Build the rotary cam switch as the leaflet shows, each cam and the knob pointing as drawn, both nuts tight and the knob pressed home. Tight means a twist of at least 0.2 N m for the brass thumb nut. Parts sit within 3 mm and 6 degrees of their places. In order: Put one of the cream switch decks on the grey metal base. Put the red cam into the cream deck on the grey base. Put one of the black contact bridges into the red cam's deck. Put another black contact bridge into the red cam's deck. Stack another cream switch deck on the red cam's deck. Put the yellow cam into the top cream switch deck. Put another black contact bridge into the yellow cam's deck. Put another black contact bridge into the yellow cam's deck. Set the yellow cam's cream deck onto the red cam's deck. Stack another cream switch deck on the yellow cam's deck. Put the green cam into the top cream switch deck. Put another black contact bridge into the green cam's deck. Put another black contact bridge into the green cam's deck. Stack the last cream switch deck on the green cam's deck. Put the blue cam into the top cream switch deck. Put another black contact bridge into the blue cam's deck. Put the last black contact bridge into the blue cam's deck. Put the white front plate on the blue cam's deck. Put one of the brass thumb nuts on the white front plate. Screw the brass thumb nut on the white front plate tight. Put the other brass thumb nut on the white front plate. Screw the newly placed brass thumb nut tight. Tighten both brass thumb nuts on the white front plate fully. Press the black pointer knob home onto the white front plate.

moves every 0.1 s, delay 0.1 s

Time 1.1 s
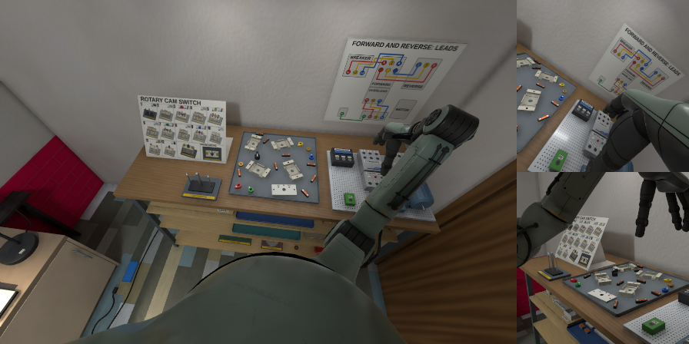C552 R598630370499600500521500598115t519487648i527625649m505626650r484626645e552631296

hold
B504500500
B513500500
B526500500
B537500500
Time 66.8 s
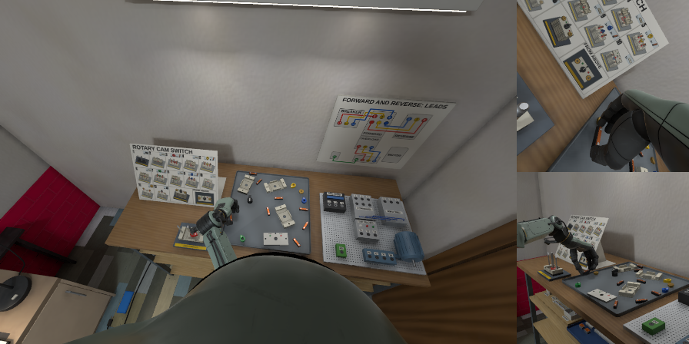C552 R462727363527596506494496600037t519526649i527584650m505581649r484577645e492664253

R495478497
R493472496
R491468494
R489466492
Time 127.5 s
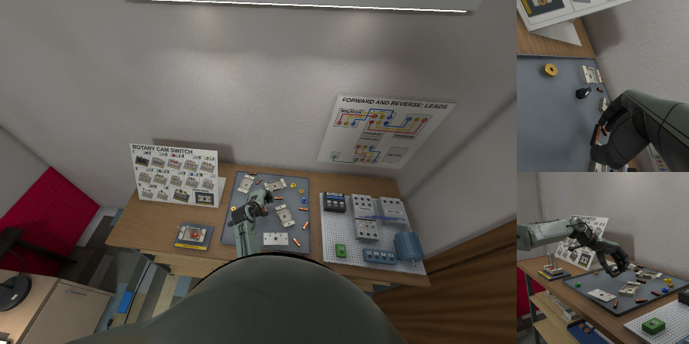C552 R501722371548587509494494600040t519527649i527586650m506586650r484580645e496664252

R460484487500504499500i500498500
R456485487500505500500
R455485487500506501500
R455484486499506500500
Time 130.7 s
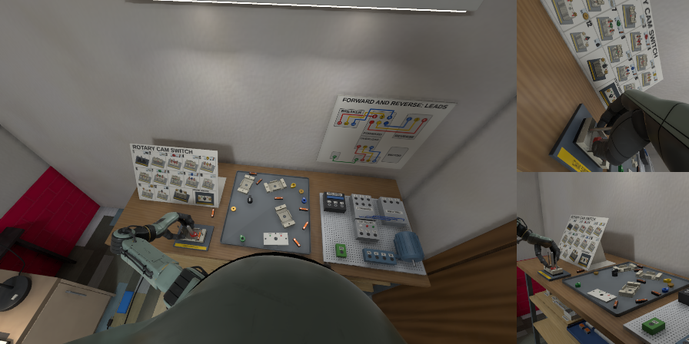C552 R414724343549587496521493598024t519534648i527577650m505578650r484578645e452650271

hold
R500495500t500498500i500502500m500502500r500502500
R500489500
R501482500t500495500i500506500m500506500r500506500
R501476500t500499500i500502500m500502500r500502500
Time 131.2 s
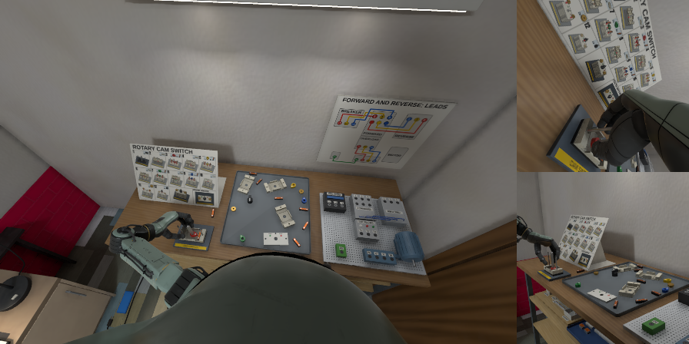C552 R413722343549587496521493598027t519533648i527579650m505579650r484580645e453650271

R500471500t500496500i500504500m500504500r500504500
R500469501t500498500i500501500m500501500r500501500
R503472503t500495500i500505500m500505500r500505500
R507476507t500493500i500507500m500507500r500507500
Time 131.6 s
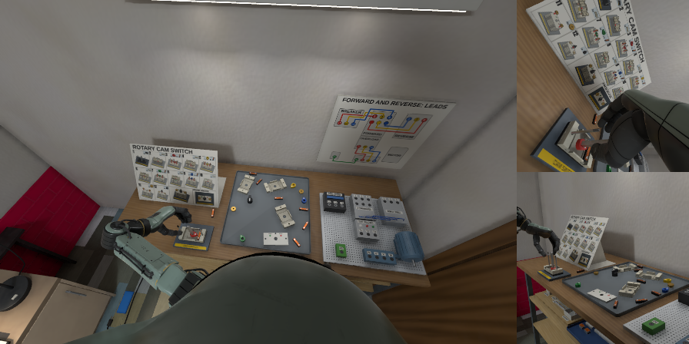C552 R413709343548587496520493598035t519529648i527583650m505583650r484584645e455652270

R513484514500499500500t500493500i500507500m500507500r500507500
R519493521500497501500
R525499526500496502500
R528502528500496503500
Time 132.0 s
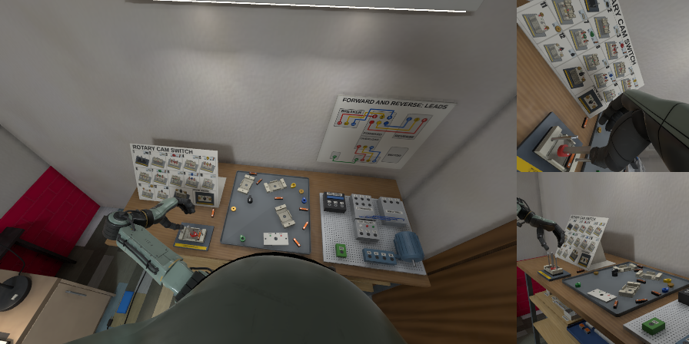C552 R419702349548588497518493598049t519522648i527590650m505590650r484591645e459653271

R526507525500496503500
R522514521
R519520517501499501500
R516524514
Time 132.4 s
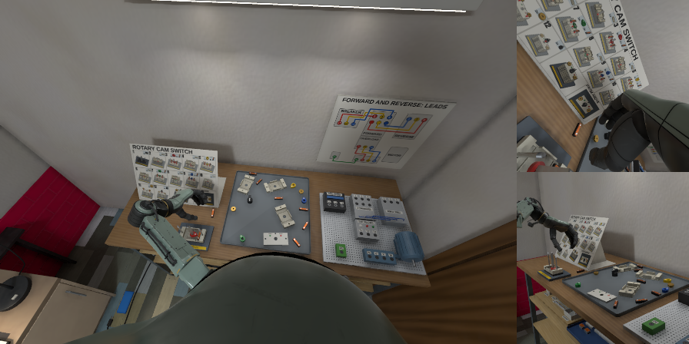C552 R430706360544590499514495599050t519522648i527591650m505591650r484591645e466655272

R515526513
R514525512
R511523509
R507521507
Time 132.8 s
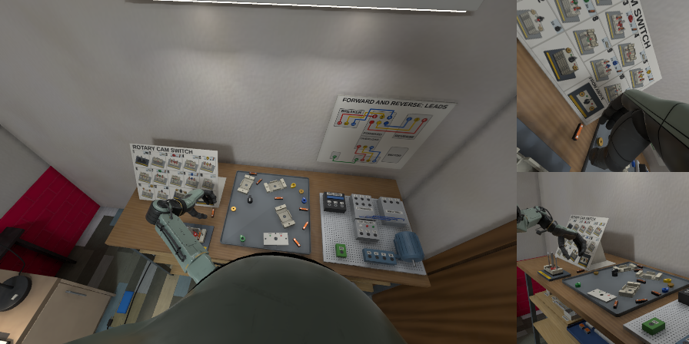C552 R437716366544590499513495599050t519522648i527591650m505591650r484591645e469656274

R503520505
R501519503
R501516502
R501511501
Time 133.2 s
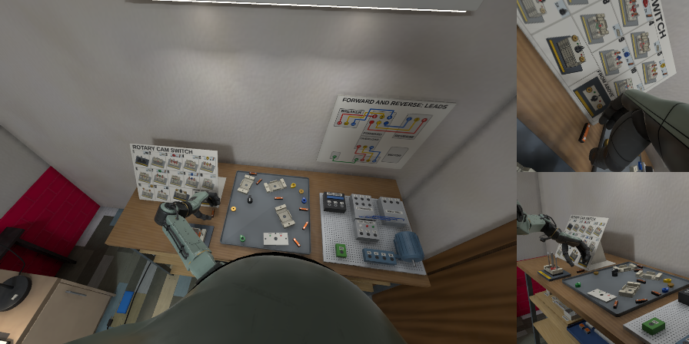C552 R439727369544590499513494599050t519522648i527591650m505591650r484591645e468655276

R500505500
R500501500
hold
hold
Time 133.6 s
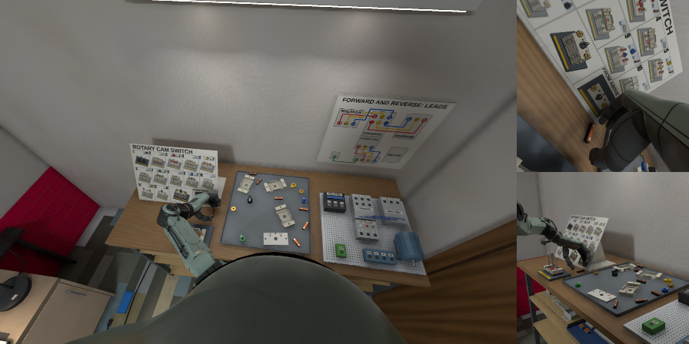C552 R439729369544590499513494599050t519522648i527591650m505591650r484591645e468654277

R500503500
R500505500500501499500
R500506500
R500507501
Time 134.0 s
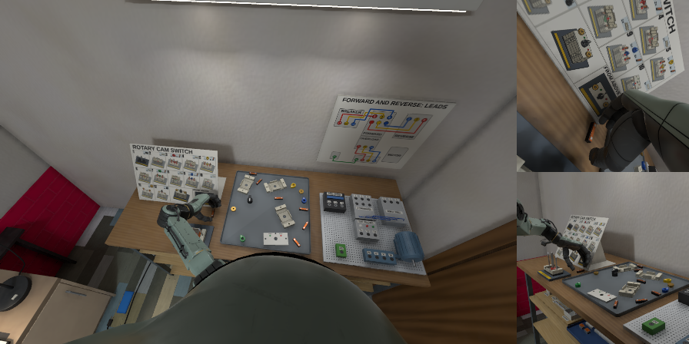C552 R439731369545589499514494599050t519522648i527591650m505591650r484591645e467654278

R500506500
R500504500
R500503499
R500502499
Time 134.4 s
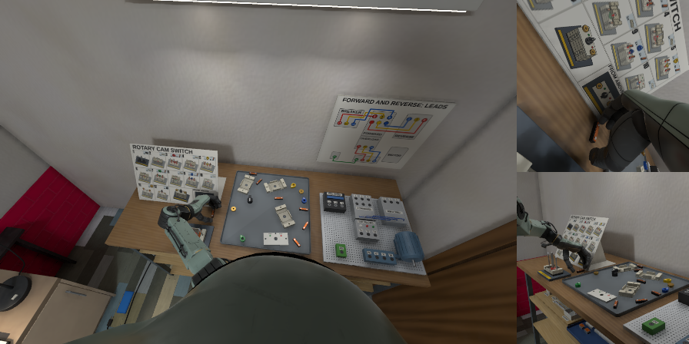C552 R439733369545589499514494599050t519522648i527591650m505591650r484591645e466653278

R500501497
R501501495
R501501495
R500501495
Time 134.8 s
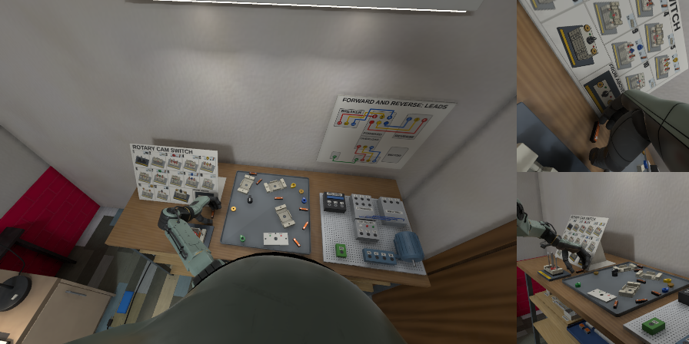C552 R439733368545589499514494599050t519522648i527591650m505591650r484591645e467654277

R500501496500500500500
R500501497
Ri501499500
hold
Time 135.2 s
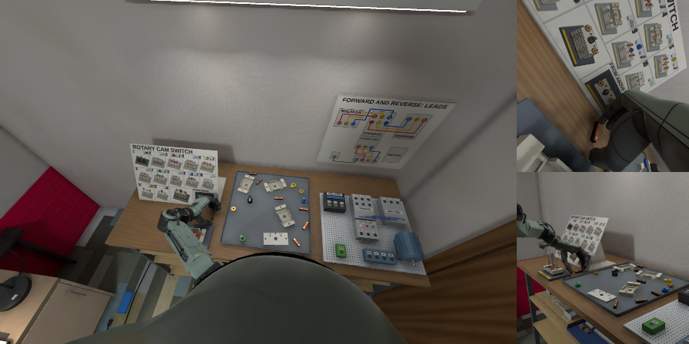C552 R439733366545589500514493599050t519522648i527591650m505591650r484591645e468655276

R500500501
R500499503
R501499504i499500500
R501500504
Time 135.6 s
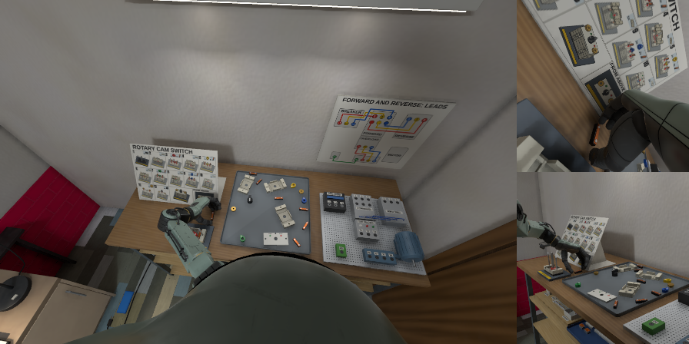C552 R439733367545589499514494599050t519522648i528591650m505591650r484591645e467654277

R501500502
hold
hold
hold
R501502500500499501500t501501500i500499500r500498500
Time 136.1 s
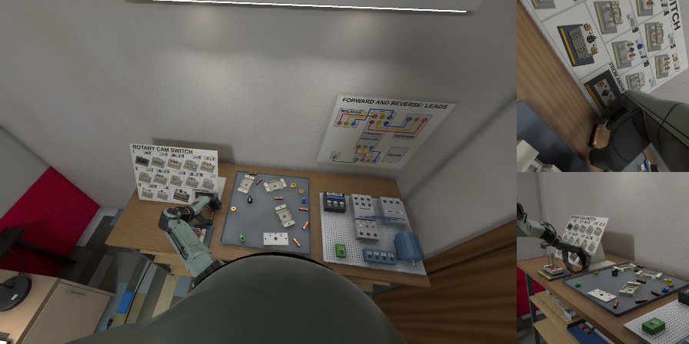C552 R439733368545589499514494599050t519522648i527591650m505591650r484591645e467654277

R501504501t501505500i500497500m500499500
R501504501t500501500i500499500r500499500
R500503500t500501500i500499500r500499500
R500504499t500505500i500497500m500498500r500499500
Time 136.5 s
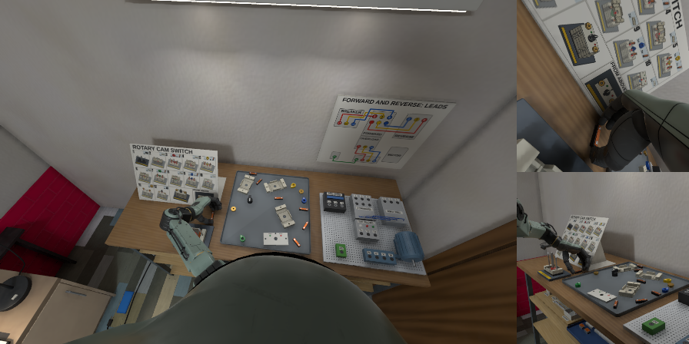C552 R439734368544590500513494599047t519524648i527589650m505590650r484590645e467654277

Rt501510499i500494499m500497500
R501504500t502512498i500492498m500496499
Rt502511498i500493499m500496499r500495500
R501504499t502502500i501496500m500499500r500493500
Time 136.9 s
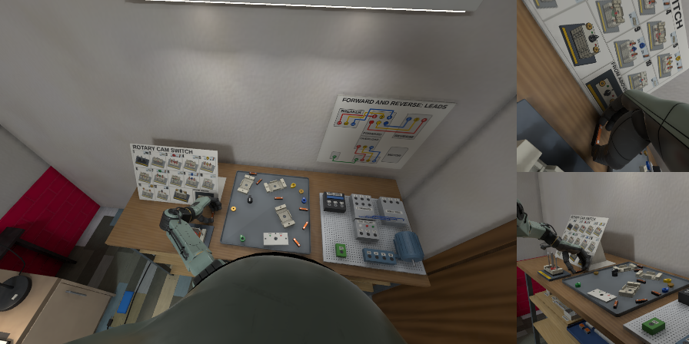C552 R439735368544590500513494599039t518529648i527587649m505587649r484589645e467654278

R501504499t502499501i501498501
Rt502503500i501496500m500500501
Rt503509499i500493499m500498500
Rt503511498
Rt503512497i500491498m500497499r500498500
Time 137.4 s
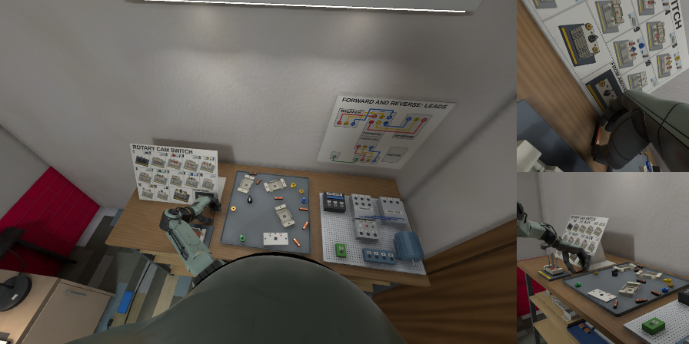C552 R439735368544590500513493599038t517529648i527586650m505584649r484582645e467654278

Rt503512498r500497500
Rt503511498m500498500
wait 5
R501503499
R501501499t503509499
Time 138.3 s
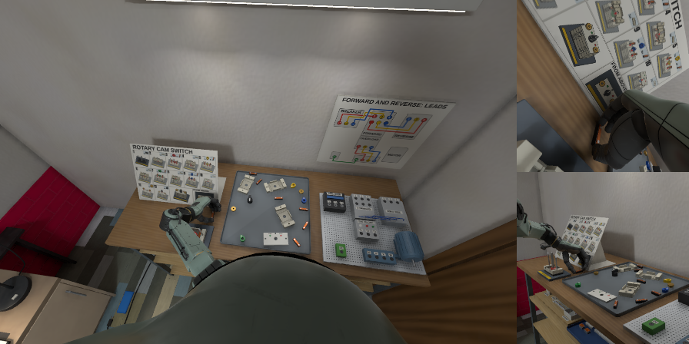C552 R439735368544590500513493599035t518530648i527587650m505582649r484579645e467654277

Ri500491499
R501501500t503508499
hold
hold
R500490498
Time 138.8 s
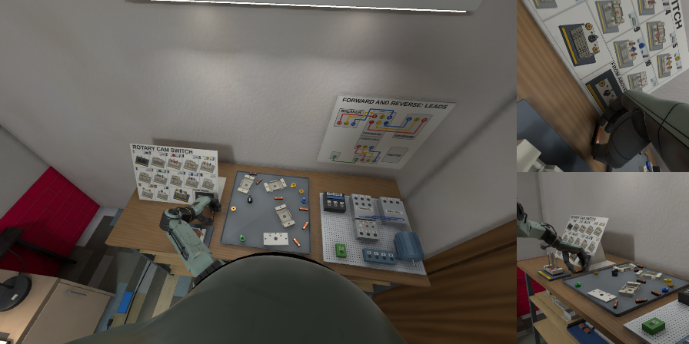C552 R439735368544590500513494599036t518530648i527587650m505582649r484579645e467654277

R498477496
R494464494t501507499i500493499m500499500r500499500
R490456490500501500500t500505499i500496500m500497500r500502500
R483455484500504499500i500497500
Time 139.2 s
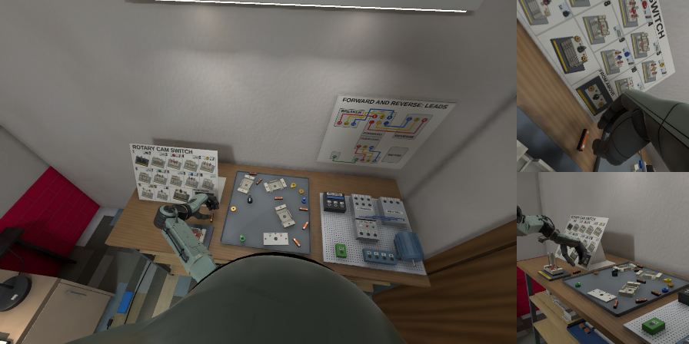C552 R437723366543590500513493599023t520538647i527578649m505581649r484579645e469656274

R477458478500507499500t499493502i500503501m500499501
R473461476500507499500t499492502
R472467475499506499500
R471481473499504500500
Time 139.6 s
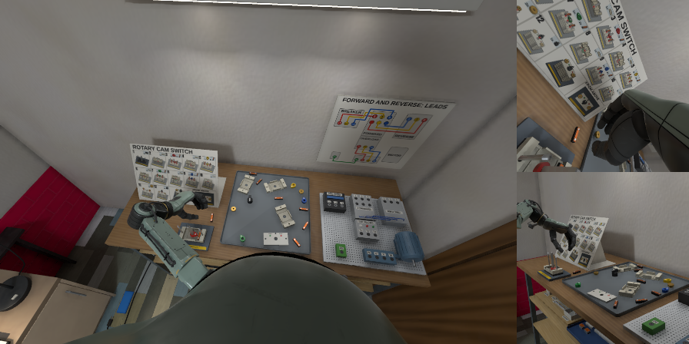C552 R426703355544590497523493597028t519533649i527580650m505580650r484581645e464655271

R471495471
R474503474
R479507480
R487516487
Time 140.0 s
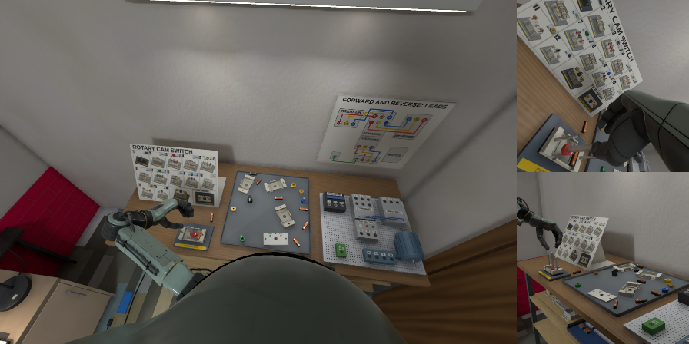C552 R416703345543590496524493597029t519533649i527580650m505580650r484581645e459653270

R494523494
R498531498
R500535500
R501531500
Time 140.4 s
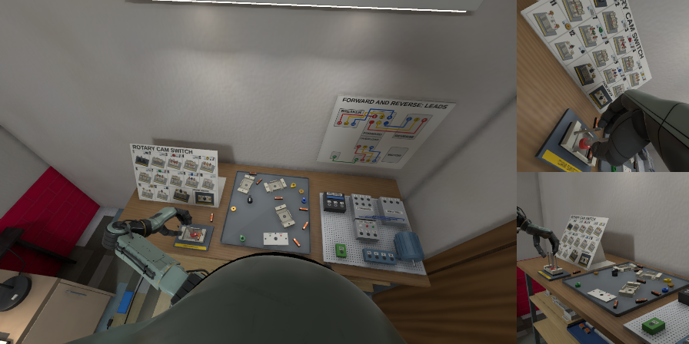C552 R413714342544590495524493597029t519532649i527580650m505580650r484581645e456652269

R500524500
R500518500
R500513500
R500507500
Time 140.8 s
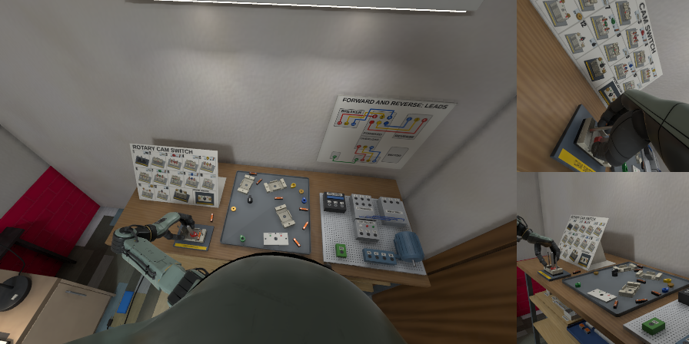C552 R413725342544590495524493597029t519532649i527580650m505580650r484581645e454651270

hold
hold
hold
R500495500i501500500
R500489500
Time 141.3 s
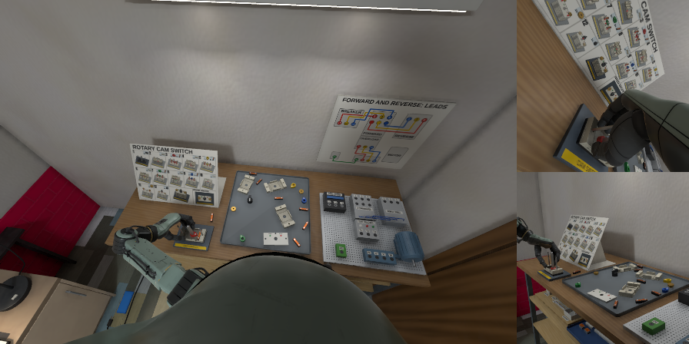C552 R413726342543590495524493597029t519533649i527580650m505580650r484581645e454651271

R500481500
R501475500
R501469501
R501467502
